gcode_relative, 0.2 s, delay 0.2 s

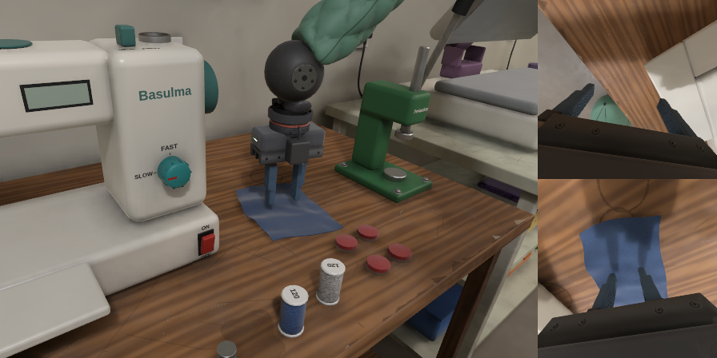R 452 -588 30, 0 0 -100, -86 -51 0, 38. L 750 -29 129, 0 0 -100, 0 -100 0, 110. Camera 420 -18 348, 9 -89 -45, -99 -13 6

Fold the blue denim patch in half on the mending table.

T1 G91 G1 X6.6 Y3.0 Z-10.3
T2 G91 G1 X0.4 Y-1.4 Z-0.4 A0.1 B0.1 C-0.1 S110.0
